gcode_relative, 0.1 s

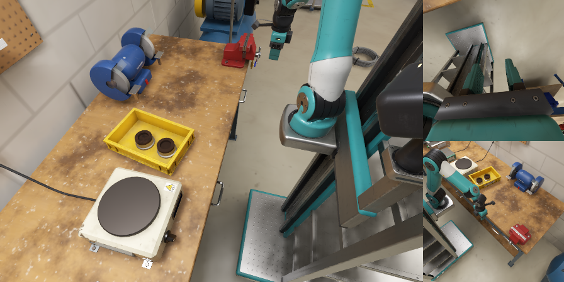R 379 -429 1112, -1 0 -100, -5 -100 0, 44. Camera 416 463 1644, 16 -58 -80, -97 -25 -1

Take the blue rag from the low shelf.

G91 G1 X0.2 Y0.5 Z-10.5
